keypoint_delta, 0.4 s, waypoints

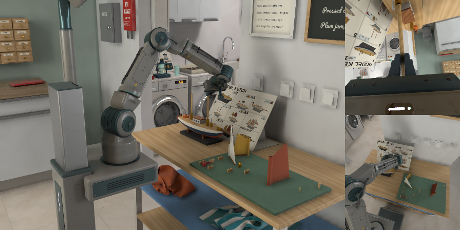R 189 407 1791, -23 59 78, -96 -1 -27, 9. Camera 671, 0 28 96, 100 0 0

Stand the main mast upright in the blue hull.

R500509500492500499508500503
